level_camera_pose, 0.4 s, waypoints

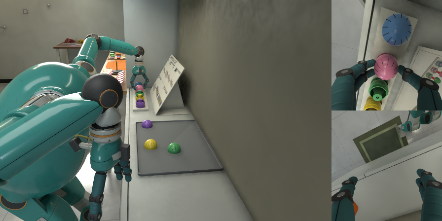R -111 376 416, 0 100 0, 23 0 97, 126, tips 0 -75 146, 12 74 147, -12 74 147. L -168 485 1571, 0 100 0, 94 0 34, 46, tips 0 31 145, 12 -31 146, -12 -32 146. Base. Camera 543, 1 38 92, 100 -2 0
R472594354500600500523500597126t500500500i500500500m500500500 L458621643500600500594500534046t500500500i500500500m500500500 B500500500

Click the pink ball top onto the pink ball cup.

L458620643500600500594500534031t500484496i500513497m500513497
